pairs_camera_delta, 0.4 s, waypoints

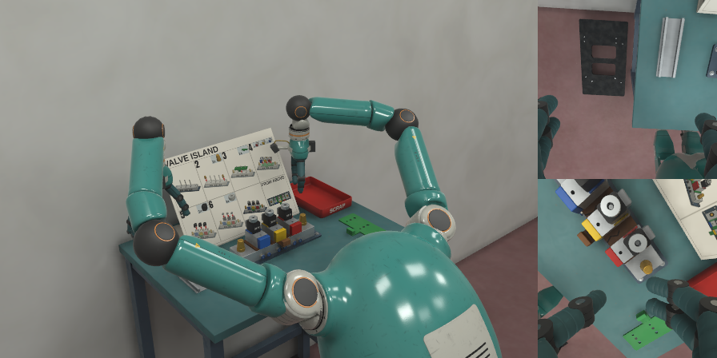R 91 13 1810, 3 90 44, -5 -43 90, 38, tips 0 -29 145, 12 26 146, -12 25 146. L -270 101 1514, 3 90 44, 79 -29 54, 126, tips 0 75 145, 12 -74 147, -12 -74 147. Base. Camera 1007, -3 -90 -44

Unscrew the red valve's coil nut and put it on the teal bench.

R: position x=-34 y=+28 z=+25 rotation rx=+1.3 ry=+35.8 rz=+17.6 grip=-12 thumb thumb_x=+0 thumb_y=+7 thumb_z=+0 index index_x=+0 index_y=-6 index_z=+0 middle middle_x=+0 middle_y=-6 middle_z=+0 | L: position x=+0 y=+0 z=+0 | base forward=+0 left=+0 turn_left=+0.0
